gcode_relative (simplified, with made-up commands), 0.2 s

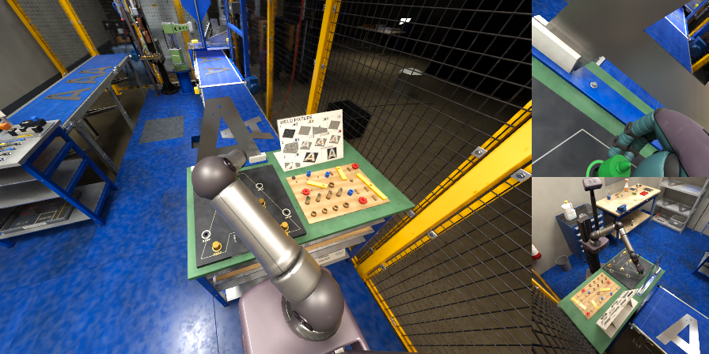R 713 91 71, 0 0 -100, 100 1 0, 19, tips 13 29 124, 24 63 126, 5 64 125, -10 43 56, -22 42 51. Base. Camera 20 131 758, 66 -20 -72, -29 -96 0

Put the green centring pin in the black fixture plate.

G91 G1 X1.2 Y-0.2 Z-9.9 A0.0 B0.0 C0.0 S3.9
